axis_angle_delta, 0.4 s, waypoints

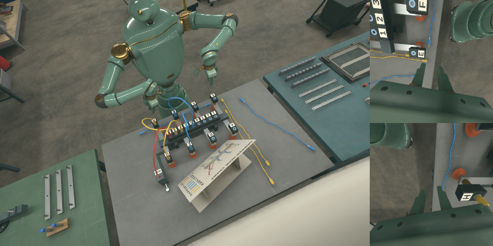R 355 -265 120, 2 -26 -96, 100 7 0, 30. L 473 133 223, 2 5 -100, -95 30 -1, 30. Base. Camera 1093 -328 1087, -47 17 -87, 54 83 -13

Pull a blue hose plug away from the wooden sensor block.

right position: 0.1 -4.9 -1.1; rotation: -0.74 -0.18 0.65 27.4
left position: -0.3 -0.5 0.2; rotation: 0.98 -0.18 -0.09 2.1
base: 0.0 0.0 0.0
